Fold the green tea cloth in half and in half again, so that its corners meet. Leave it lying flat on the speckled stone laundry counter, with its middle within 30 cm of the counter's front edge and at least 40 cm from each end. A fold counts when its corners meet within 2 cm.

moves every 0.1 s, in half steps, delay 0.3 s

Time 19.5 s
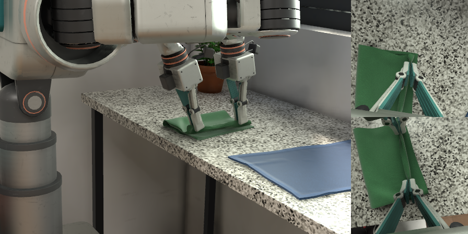C516 R516606607531593520555500416003e547528530 L546606626518598511554500416003e468551669

R518500491500484500500 L505500509500482500500
R513500494500488500500
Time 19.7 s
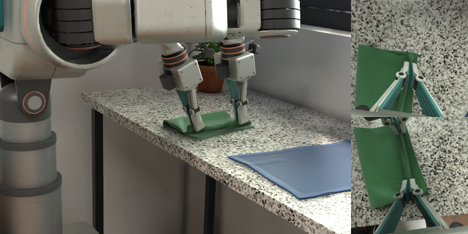C516 R516606607531593520555500416003e548528529 L546606626518598511554500416003e468551669

hold
hold
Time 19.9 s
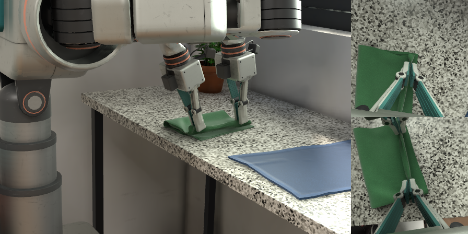C516 R517606606530593522559500419003e548528527 L547606627517598512558500419003e468551669

hold
hold
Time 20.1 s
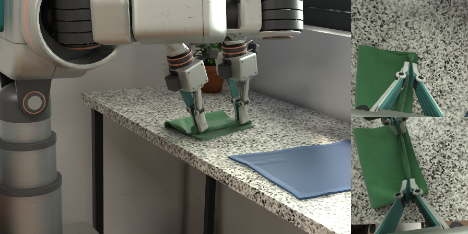C516 R518606605530593523562500421003e548527524 L547606627517598513562500422003e468550669

hold
hold
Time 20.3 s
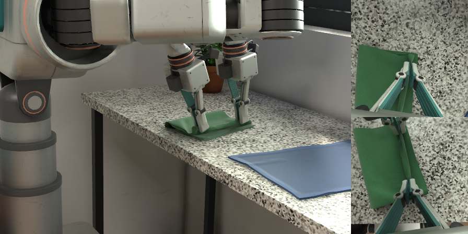C516 R519606605529593523563500422003e548527523 L547606627516598513563500422003e468550669

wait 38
R502500499500500500525 L500500500500500500525
hold
hold
hold
hold
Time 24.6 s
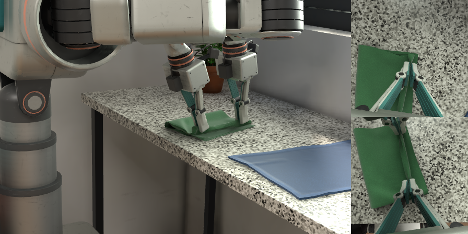C516 R519606605529593523563500422007e548527523 L547606627516598513563500422003e468550669

hold
R500494500 L501494502
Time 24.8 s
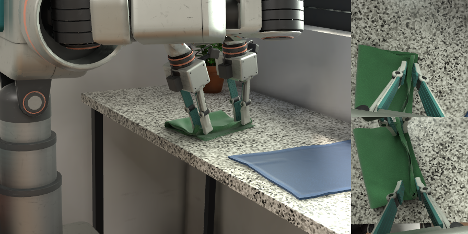C516 R519606605529593523563500422028e548527523 L547606627516598513563500422015e468550669

R496482498 L506482508
R493472495 L514472514
R487470493 L521470524
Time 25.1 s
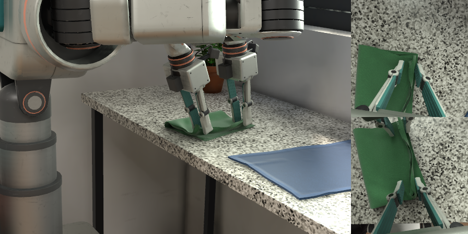C516 R519606605529593523563500422028e548527523 L547606627516598513563500422028e468550669

R487476493 L524476527
R489486493e500498500 L519486521
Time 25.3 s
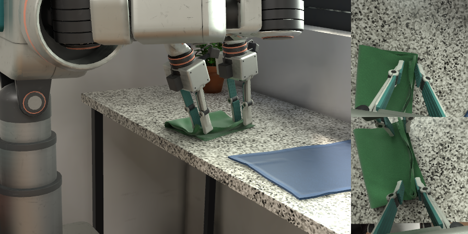C516 R519605605529593523563500422028e548527523 L547606628516598513563500422028e469550669

hold
R499498498 L502498503
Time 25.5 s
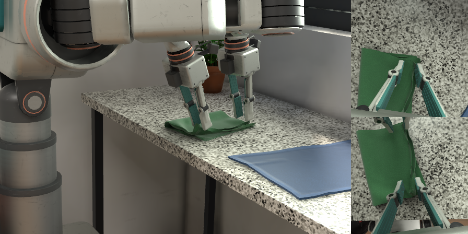C516 R518603605529593524563500422028e548525523 L548604629516598513563500422028e469548669

hold
hold
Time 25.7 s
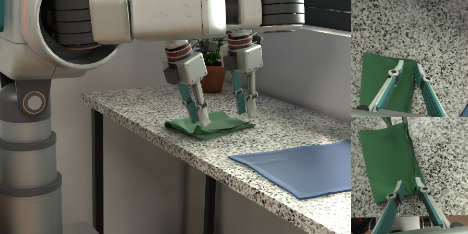C516 R517601604529593524563500422028e548524523 L550602631516598513563500422028e469547668

hold
hold
